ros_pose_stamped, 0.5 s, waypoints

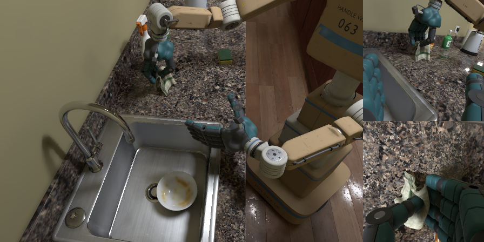R 612 -526 970, 15 -10 -98, 72 -67 18, 2, tips 0 -13 177, 43 15 183, 14 15 183, -14 15 183, -43 15 183. L 593 -167 991, 0 -99 -11, -97 -2 23, 156, tips 0 97 180, 43 -93 183, 14 -93 183, -14 -93 183, -43 -93 183. Camera 974 258 1650, -32 -56 -77, -81 58 -8
right_pose: {position: {x: 0.6120, y: -0.5255, z: 0.9696}, orientation: {x: 0.913, y: 0.399, z: 0.047, w: 0.076}}
right_gripper: {position: 0.0017}
right_thumb: {thumb_x: 0.0000, thumb_y: -0.0126, thumb_z: 0.1768}
right_index: {index_x: 0.0427, index_y: 0.0149, index_z: 0.1829}
right_middle: {middle_x: 0.0142, middle_y: 0.0150, middle_z: 0.1829}
right_ring: {ring_x: -0.0142, ring_y: 0.0150, ring_z: 0.1829}
right_little: {little_x: -0.0427, little_y: 0.0149, little_z: 0.1829}
left_pose: {position: {x: 0.5931, y: -0.1670, z: 0.9906}, orientation: {x: 0.583, y: -0.464, z: 0.414, w: 0.524}}
left_gripper: {position: 0.1564}
left_thumb: {thumb_x: 0.0000, thumb_y: 0.0966, thumb_z: 0.1802}
left_index: {index_x: 0.0427, index_y: -0.0934, index_z: 0.1834}
left_middle: {middle_x: 0.0142, middle_y: -0.0934, middle_z: 0.1834}
left_ring: {ring_x: -0.0142, ring_y: -0.0934, ring_z: 0.1834}
left_little: {little_x: -0.0427, little_y: -0.0934, little_z: 0.1834}

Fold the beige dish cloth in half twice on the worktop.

right_pose: {position: {x: 0.6131, y: -0.5048, z: 0.9887}, orientation: {x: 0.887, y: 0.434, z: 0.097, w: 0.125}}
right_gripper: {position: 0.0000}
right_thumb: {thumb_x: 0.0000, thumb_y: -0.0003, thumb_z: 0.1717}
right_index: {index_x: 0.0427, index_y: 0.0088, index_z: 0.1802}
right_middle: {middle_x: 0.0142, middle_y: 0.0089, middle_z: 0.1802}
right_ring: {ring_x: -0.0142, ring_y: 0.0088, ring_z: 0.1802}
right_little: {little_x: -0.0427, little_y: 0.0085, little_z: 0.1803}
left_pose: {position: {x: 0.5935, y: -0.1670, z: 0.9904}, orientation: {x: 0.583, y: -0.464, z: 0.414, w: 0.524}}
